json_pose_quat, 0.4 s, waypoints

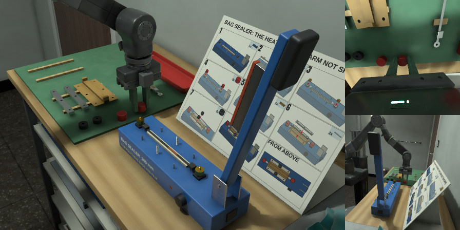R 43 585 32, 0 0 -100, -8 100 0, 26. Base. Camera 816 198 571, -70 45 -55, 53 85 1
{"arm": {"position": [0.043, 0.585, 0.032], "rotation": [0.001, 0.040, -0.999, 0.001], "gripper": 0.026}, "base": [0.000, 0.000, 0.000]}

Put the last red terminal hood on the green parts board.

{"arm": {"position": [0.042, 0.585, 0.027], "rotation": [0.001, 0.040, -0.999, 0.000], "gripper": 0.000}}
